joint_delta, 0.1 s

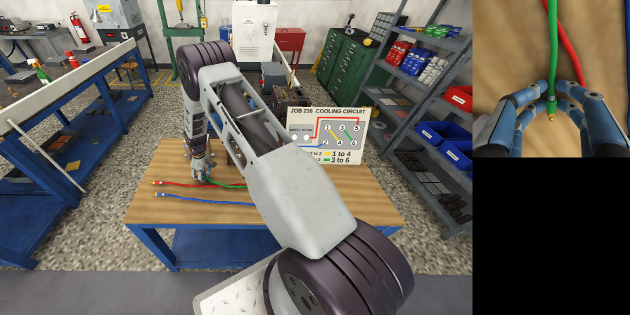R joints -6 64 90 1 27 -124, 771 64 836, 0 0 -100, -63 77 0, 10, tips 18 -13 147, 18 14 147, -18 15 147, -18 -16 147. Torso joints 572. Base. Head -25 45. Camera 175 156 1547, 64 -30 -71, -42 -91 0

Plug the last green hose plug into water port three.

R500500500500500500490t500506500i500495500m500499499r500499500 E499500
